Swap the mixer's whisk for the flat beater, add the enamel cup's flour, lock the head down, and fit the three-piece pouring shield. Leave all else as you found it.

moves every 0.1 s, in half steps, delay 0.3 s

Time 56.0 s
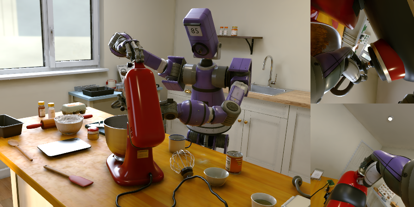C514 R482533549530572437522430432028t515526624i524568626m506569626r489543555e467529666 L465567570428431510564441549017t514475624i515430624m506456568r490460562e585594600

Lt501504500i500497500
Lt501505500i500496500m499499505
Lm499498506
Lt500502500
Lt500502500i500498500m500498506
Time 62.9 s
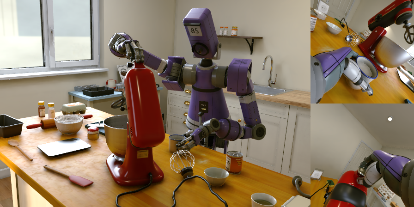C514 R481533549530571437522430432027t516527623i525569626m506569626r489543555e467529666 L529636614407536498498500600096t515512623i521395625m504393626r487393622e642636666

Lt500492501r500505500
Lt500496500i501496499m500504500r500505500
Lt500502499m500504499r500505500
Lr500505500
Lt500502500i500497499m500504500r500505500
Lm500505500r500505500
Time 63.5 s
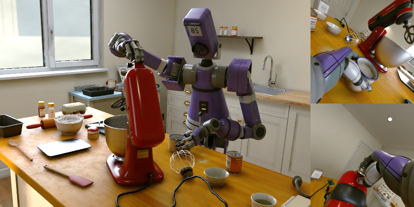C514 R481533549530571437522430432027t516527623i525569626m506569626r489543555e467529666 L529636614407536498498500600088t515504625i521402627m504399626r487399622e642636666

Lm500506500r500505500
Lm500505500r500505500
Lm500505500r500505500
Lm500505500r500505500
Lm500505500r500505500
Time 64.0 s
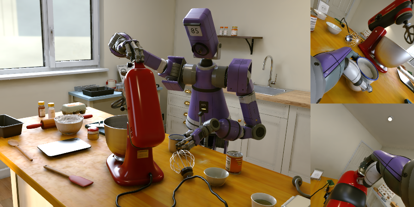C514 R481533549530571437522430432027t516527623i525569626m506569626r489543555e467529666 L529636614407536498498500600089t515506624i521397625m504406625r487407622e642636666

Lm500505500r500499500
Lt500491502i500503501m500502500r500496500
Lt500477502i499510502m500504499
Lt501465500i499517503m500508499
Lt501465499i499516503m500511499r500504500
